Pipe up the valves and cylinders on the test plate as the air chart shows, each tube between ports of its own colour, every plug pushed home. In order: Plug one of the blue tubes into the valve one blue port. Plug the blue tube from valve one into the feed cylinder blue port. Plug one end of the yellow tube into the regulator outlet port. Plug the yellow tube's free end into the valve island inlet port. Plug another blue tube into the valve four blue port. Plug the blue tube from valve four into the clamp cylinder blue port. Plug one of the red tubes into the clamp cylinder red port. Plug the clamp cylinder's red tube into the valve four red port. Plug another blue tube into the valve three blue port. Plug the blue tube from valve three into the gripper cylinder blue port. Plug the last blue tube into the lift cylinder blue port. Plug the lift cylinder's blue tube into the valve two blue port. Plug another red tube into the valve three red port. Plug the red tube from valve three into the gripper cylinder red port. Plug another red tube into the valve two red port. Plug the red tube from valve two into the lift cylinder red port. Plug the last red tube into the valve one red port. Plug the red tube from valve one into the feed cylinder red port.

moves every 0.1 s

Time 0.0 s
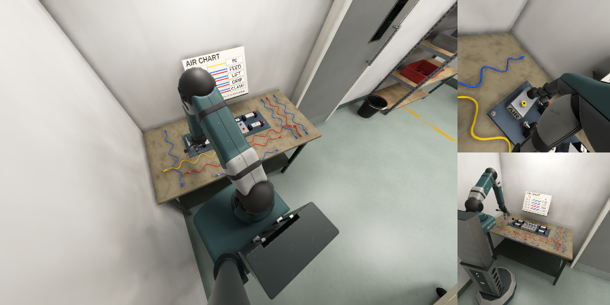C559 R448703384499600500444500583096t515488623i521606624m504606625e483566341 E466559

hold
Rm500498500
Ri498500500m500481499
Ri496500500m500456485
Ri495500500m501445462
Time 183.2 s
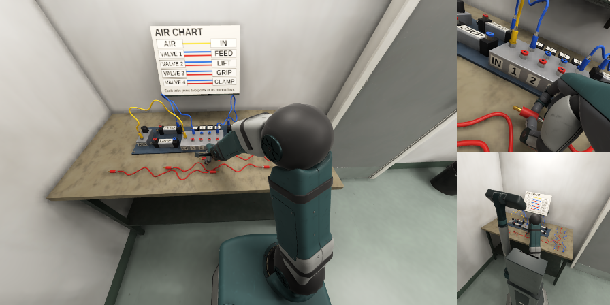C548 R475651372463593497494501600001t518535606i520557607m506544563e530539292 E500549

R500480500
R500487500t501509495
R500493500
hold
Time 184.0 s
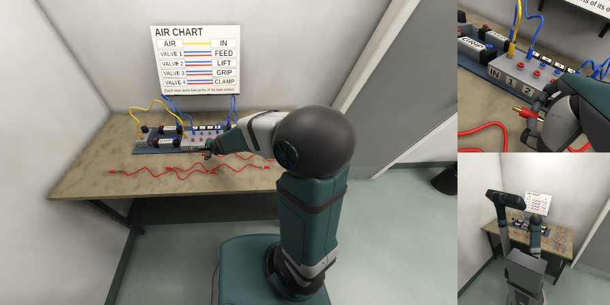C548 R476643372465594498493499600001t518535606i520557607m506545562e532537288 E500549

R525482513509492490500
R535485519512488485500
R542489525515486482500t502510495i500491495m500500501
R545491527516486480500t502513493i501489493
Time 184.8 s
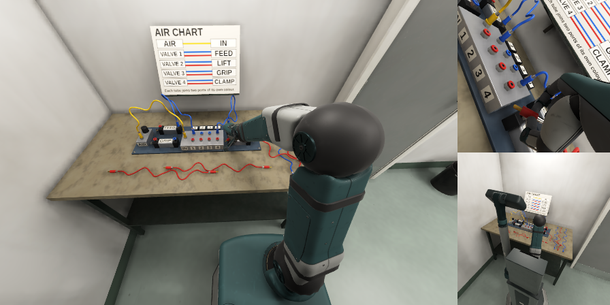C548 R509634395511594533450477583000t519535605i519557607m506545563e539536288 E500549

R538489538517486474500
R535489540516486473500
R532489542516487472500
R528490543516488472500
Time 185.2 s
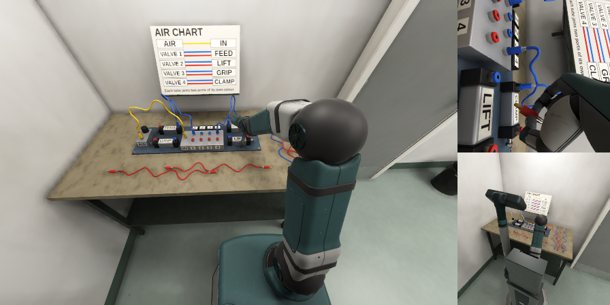C548 R521630410532578554429482569000t519536605i519557607m506545563e541539294 E500549

R523492542515489474500
R519495541513491477500
R515500536510494482500
R512504531508496487500
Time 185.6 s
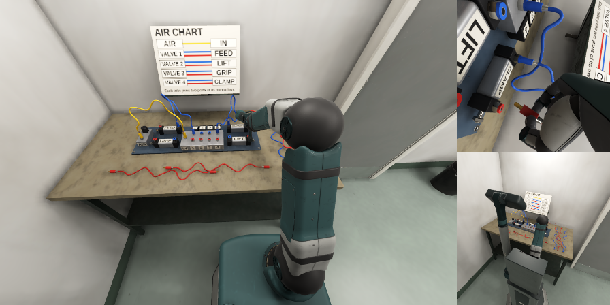C548 R530627427546554571418496556000t520536605i519557607m506545563e541544305 E500549

R509507523505498492500
R507508517503499495500
R504506508t501518489i504483488
Rt500514492i503486491m500501499
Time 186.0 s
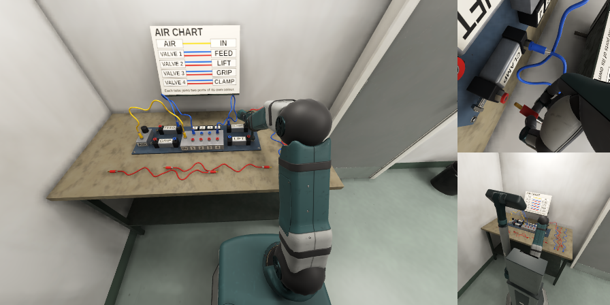C548 R533629435549546574416500555000t520536605i519557607m506545563e541548311 E500549

Rt499510495i502489494m500501498
R500500500t499508496i502492495m500501499
hold
hold
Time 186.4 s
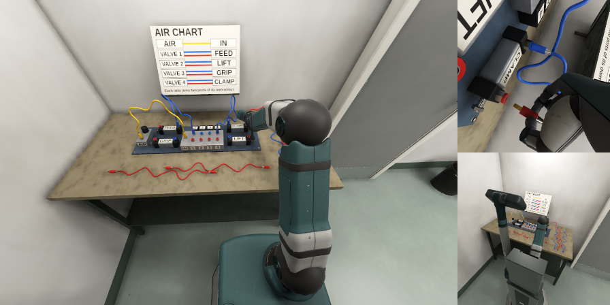C548 R533629435549546574416500555001t519535605i519557607m506546561e541548312 E500549

hold
hold
hold
hold
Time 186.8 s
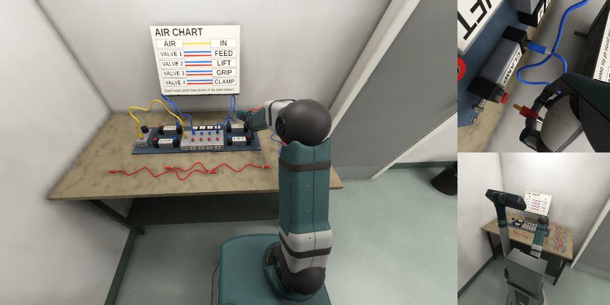C548 R533629435549546574416500555002t519535605i520557607m506546561e541548312 E500549

Rm500499501
hold
hold
hold
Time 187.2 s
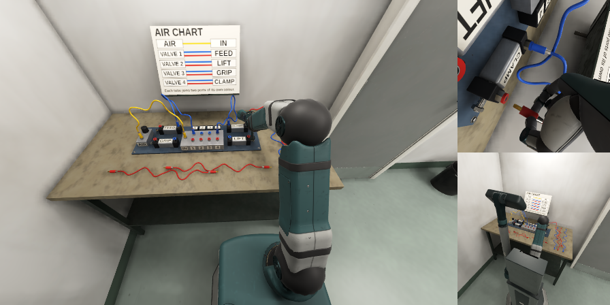C548 R533629435549546574416500555001t519535605i520557607m506545562e541548312 E500549

hold
hold
hold
R500501500
R498505502
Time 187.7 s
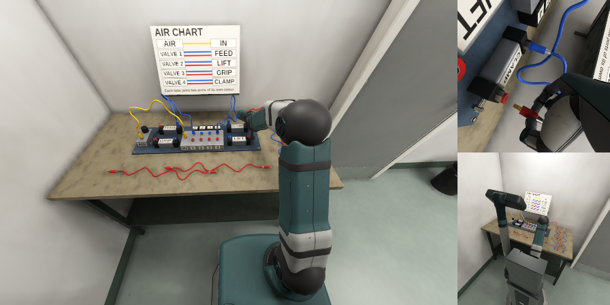C548 R533629435549546574416500555001t519535605i520557607m506545562e541548312 E500549

R497510503
R497512502
R499510501
R500505500
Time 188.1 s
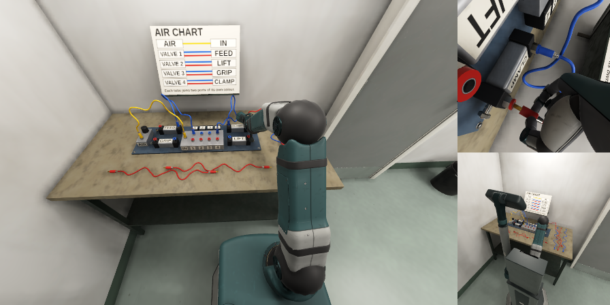C548 R532633435548546574416500555001t519535605i520557607m506545562e540550314 E500549

R500502499
R498502496t500511495i501489494
R497503494500499500500t501513493i502487492
R498503495t502515492i503485491
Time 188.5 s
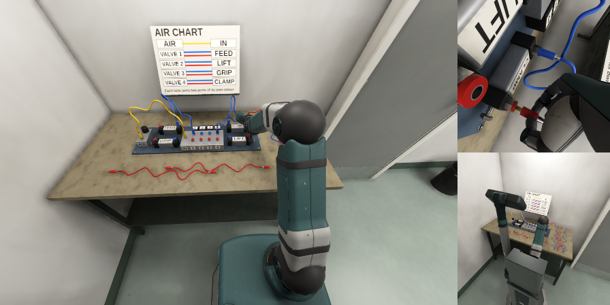C548 R531634434548546575416500554001t518535605i518557607m506545562e540550314 E500549

Rt502517490i504483489
Rt502519489i504482488
Rt502520488i504481487
Rt503521487i505479486
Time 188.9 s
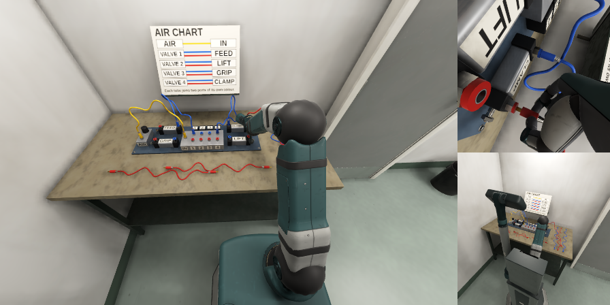C548 R531634434548546575416500554001t518536606i518558607m506545562e540550314 E500549

hold
hold
hold
hold
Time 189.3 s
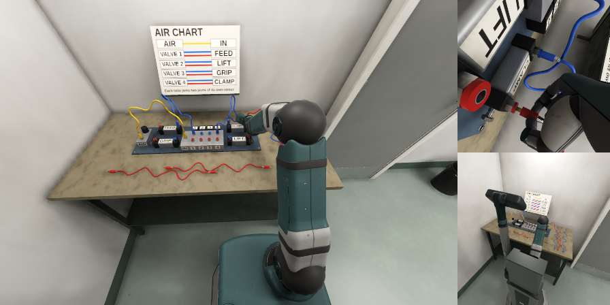C548 R531634434548546575416500554000t518536606i518557608m506545562e540550314 E500549

hold
R500506499
R500511499
R501514499
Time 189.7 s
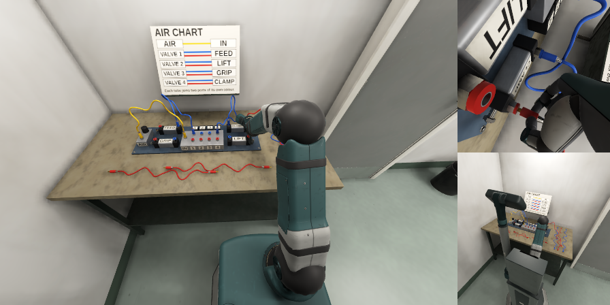C548 R531635434548546575416499554000t518536606i518557608m506545562e540550315 E500549

R501515499499500500500
R501514499
hold
hold
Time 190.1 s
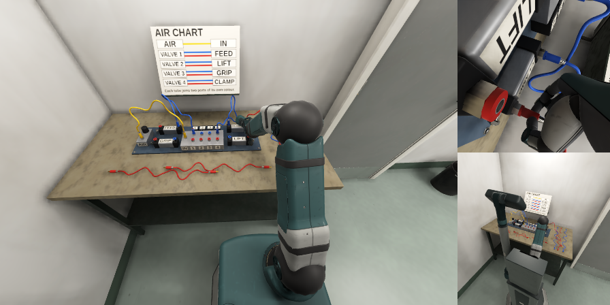C548 R531637434548546575416499554000t517536605i518557608m506545562e540551316 E500549

hold
R502509500
hold
R502507500
R501501500
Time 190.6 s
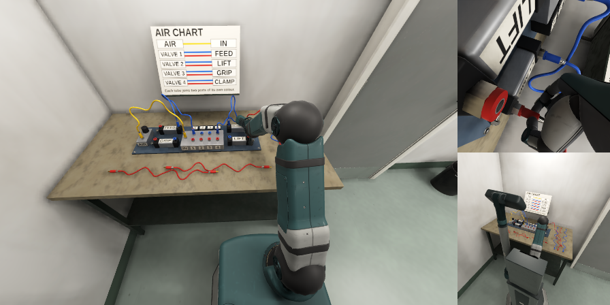C548 R531637434548546575416499554000t517536605i518558608m506545562e540551316 E500549

R500498500
R500497500
Rt503521487i505480486
hold
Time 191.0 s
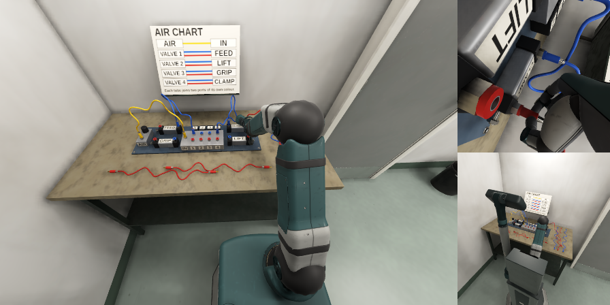C548 R531636434548546574416500554000t518536606i518557608m506545562e540551314 E500549

Rt502522486i505480485
hold
Rt502521486
hold
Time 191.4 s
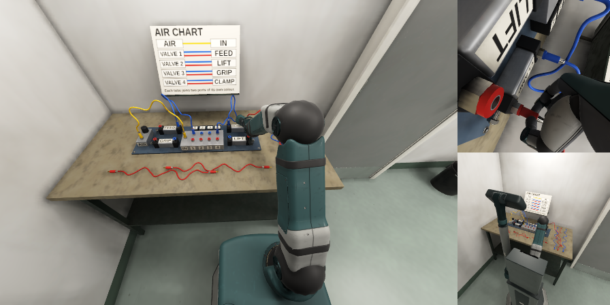C549 R531636434548546575416500554000t518536606i518557608m506545562e540551315 E500549

Rt501512494i503488494
Rt499500500i500499500
Rt499498500i498501499
Rt499495501i494503498
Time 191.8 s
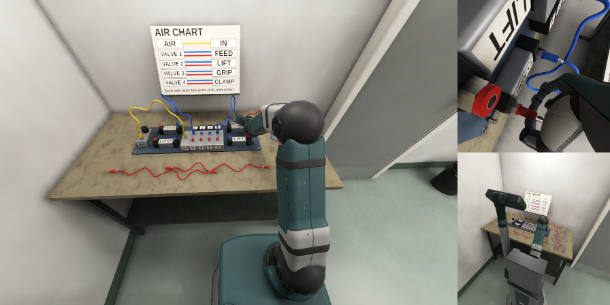C548 R531636434548546575416499554002t519534606i520559609m506545562e540551315 E500549

Rt499493501i497507499m500499503
Rt499493501i498507499m500498507
Rt499497500i499504500m500499509
Rt500500499
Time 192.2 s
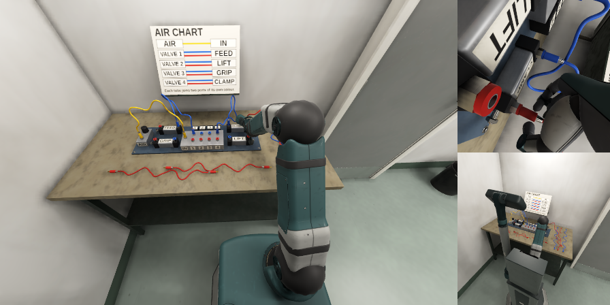C548 R531636434548546575416500554012t518527607i517565608m506543567e540551315 E500549

Rm500501505
R500501500i500499500m500500503
Rt500501500
hold
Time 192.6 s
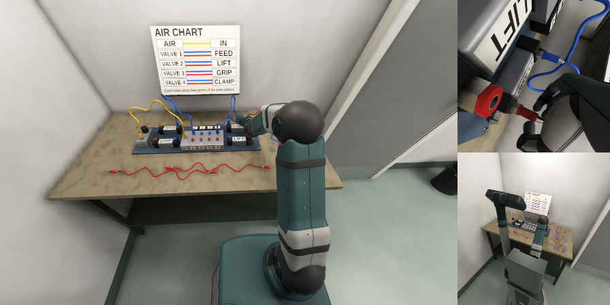C548 R531636434548546575416500554011t518528606i517565608m506543574e540551315 E500549

hold
R495497492500499500500t499495500i499505500
R489494484500498500500
R485487477500497500500t499496500
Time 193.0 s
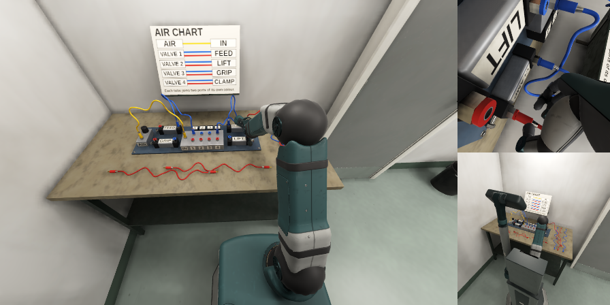C548 R528635430546546576415500552017t517525606i517569608m506543574e540549312 E500549

R486483475500497500500i500501500
R489480475499498502500
R495482475498500504500
R512490475495506509500
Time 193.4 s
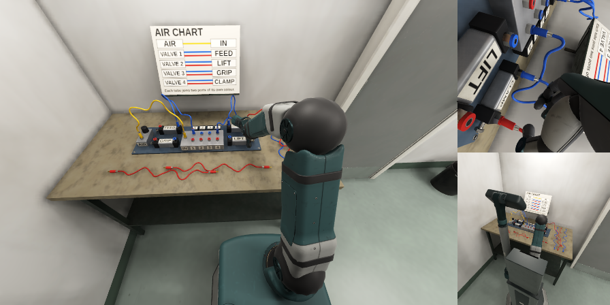C548 R525627419544549575414497551017t517524606i517570608m506543574e540542302 E500549

R530499474492512514500
R543506474490516517500
R547509474489519518500
R549510475488520518500
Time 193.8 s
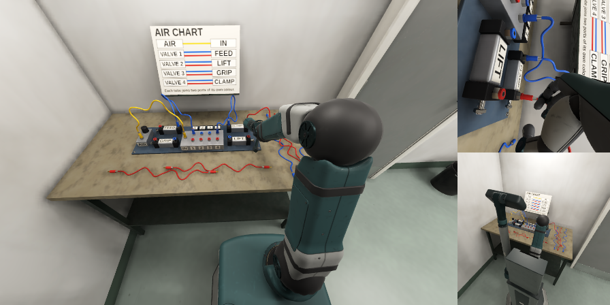C548 R541631408544569557431487571017t517524606i517570608m506543574e544538294 E500549

R551510475489521518500
R552510474489523518500
R552509473489524517500
R552508472489524517500
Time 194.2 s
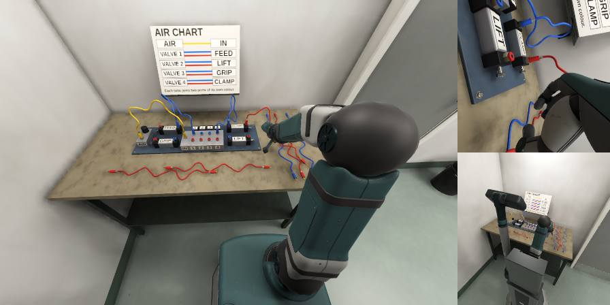C548 R561635396539587531460485590017t517524606i517570608m506543574e549536288 E500549

R552508471490525517500
R553508471490526517500
R553507471490527516500
R552508471490527516500
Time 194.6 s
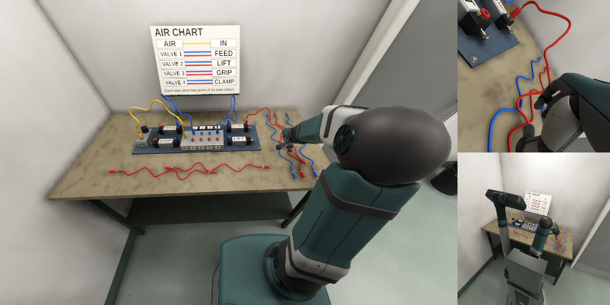C548 R577638385526596510494492599017t517524606i517570608m506543574e553535284 E500549

R551509471490527515500
R546511475492524513500
R539513479493520510500
R527516485495513506500
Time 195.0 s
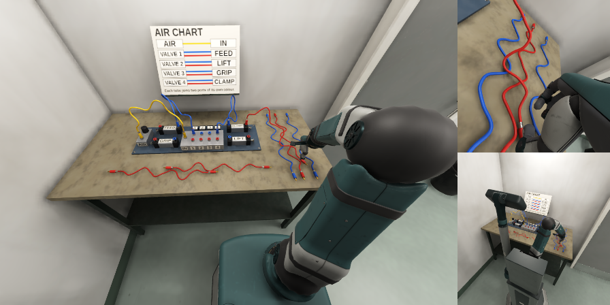C548 R595644374506599491530507595017t517524606i517570608m506543574e558536285 E500549

R517517491497508503500
R509512496499504501500
R505505498
hold
